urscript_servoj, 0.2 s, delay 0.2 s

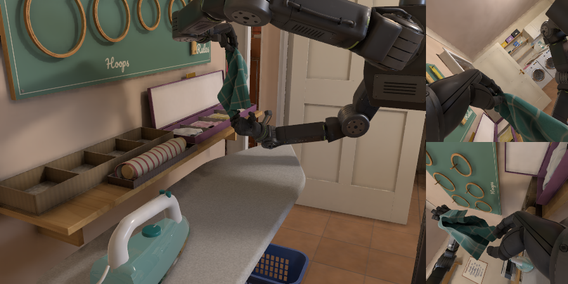R joints 19 8 -26 66 144 -63 -4, 492 12 1090, -34 71 62, 90 43 0, 25, tips 12 21 104, 17 58 105, 3 58 105, -11 59 102, -23 61 92. L joints 114 39 -123 82 16 64 80, 515 59 1297, -12 -66 -74, 13 73 -67, 0, tips 13 -37 104, 19 -47 106, 3 -44 105, -10 -40 102, -23 -41 92. Torso joints 869. Base. Camera -1 1079 1366, 47 -83 -30, -87 -50 0
servoj([0.3235, 0.1327, -0.4461, 1.1606, 2.5211, -1.1027, -0.0744]) # right
rq_move(175) # right
set_thumb([0.012, 0.021, 0.104]) # right
set_index([0.017, 0.058, 0.105]) # right
set_middle([0.003, 0.058, 0.105]) # right
set_ring([-0.011, 0.059, 0.102]) # right
set_little([-0.023, 0.061, 0.092]) # right
servoj([1.9940, 0.6798, -2.1421, 1.4251, 0.2743, 1.1120, 1.4049]) # left
rq_move(255) # left
set_thumb([0.013, -0.037, 0.104]) # left
set_index([0.019, -0.047, 0.106]) # left
set_middle([0.003, -0.044, 0.105]) # left
set_ring([-0.010, -0.040, 0.102]) # left
set_little([-0.023, -0.041, 0.092]) # left
set_torso([0.869])
set_base([0.000, 0.000, 0.0000])

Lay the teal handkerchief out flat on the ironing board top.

servoj([0.2813, 0.1327, -0.4647, 1.2831, 2.4984, -1.0275, -0.0435]) # right
rq_move(176) # right
set_ring([-0.011, 0.058, 0.102]) # right
set_thumb([0.013, -0.044, 0.101]) # left
set_index([0.017, -0.040, 0.103]) # left
set_middle([0.003, -0.042, 0.104]) # left
set_little([-0.023, -0.042, 0.092]) # left
set_base([0.000, 0.000, 0.0003])
